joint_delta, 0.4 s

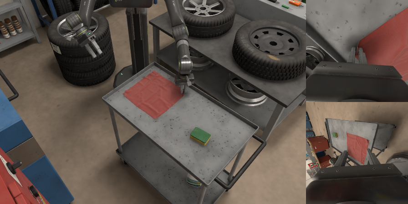R joints 43 16 100 49 -103 62, 623 -135 1070, 39 55 -74, -35 -66 -67, 60. L joints 43 21 47 19 -91 5, 636 362 802, 0 0 -100, 17 -99 0, 10. Torso joints 746. Camera 1772 280 2001, -65 -6 -76, -6 100 -3

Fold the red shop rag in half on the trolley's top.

L500502502501498500490
